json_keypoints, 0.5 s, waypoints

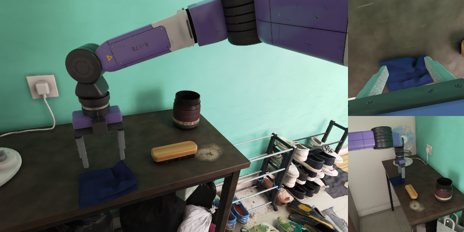R 834 -220 60, -1 0 -100, -69 -73 1, 84. Camera 496 119 443, 33 -81 -48, -92 -40 4
{"arm": {"points": [835.4, -220.4, 179.9, 869.9, -182.4, 59.5, 798.4, -258.1, 60.2]}}

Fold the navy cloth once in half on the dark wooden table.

{"arm": {"points": [833.5, -213.2, 136.6, 867.4, -177.7, 16.2, 796.8, -248.7, 17.0]}}
